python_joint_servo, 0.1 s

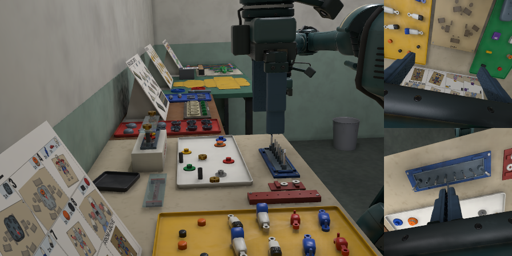R joints 74 76 -76 142 -93 92 -116, 284 -258 139, 0 0 -100, -3 100 0, 3. L joints -25 124 31 98 121 -87 23, 426 376 305, 0 0 -100, 0 100 0, 110. Torso joints 382. Base. Camera 514 904 429, 2 -97 -26, -100 -1 -4
right.servo_j([1.300, 1.318, -1.325, 2.481, -1.624, 1.612, -2.018])
right.gripper.move(0.003)
left.servo_j([-0.437, 2.170, 0.542, 1.702, 2.107, -1.526, 0.409])
left.gripper.move(0.110)
torso.move(0.382)
base.move(0.000, 0.000, 0.000)

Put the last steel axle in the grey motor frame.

right.servo_j([1.271, 1.457, -1.320, 2.443, -1.629, 1.568, -2.188])
right.gripper.move(0.000)
left.servo_j([-0.438, 2.171, 0.542, 1.702, 2.107, -1.526, 0.409])
